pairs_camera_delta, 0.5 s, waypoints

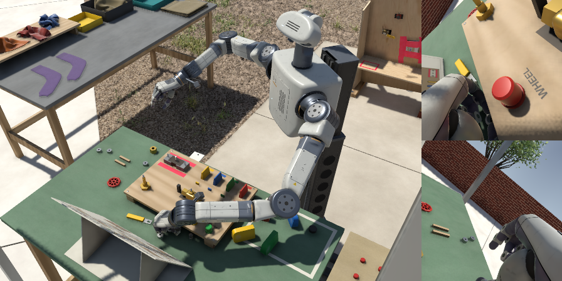R -236 -159 1736, -41 83 39, -77 -8 -63, 28, tips 15 17 125, 15 77 126, 6 43 74, -10 40 66, -21 40 59. L -152 336 1420, 3 76 65, 83 35 -44, 5, tips 18 -32 106, 18 -61 108, 6 -44 68, -10 -40 60, -21 -39 55. Base. Camera 2013, -3 -76 -65

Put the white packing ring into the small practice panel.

R: position x=+0 y=+0 z=+0 grip=+1 thumb thumb_x=+0 thumb_y=+0 thumb_z=+0 index index_x=+0 index_y=+0 index_z=+0 middle middle_x=+0 middle_y=+0 middle_z=-1 ring ring_x=+0 ring_y=+0 ring_z=-1 little little_x=-1 little_y=+0 little_z=+0 | L: position x=-1 y=-7 z=-7 grip=-5 thumb thumb_x=+0 thumb_y=-2 thumb_z=-1 index index_x=+1 index_y=+5 index_z=-2 middle middle_x=+0 middle_y=-1 middle_z=-3 ring ring_x=+0 ring_y=+0 ring_z=-1 little little_x=+0 little_y=-1 little_z=-2 | base forward=+0 left=+0 turn_left=+0.0
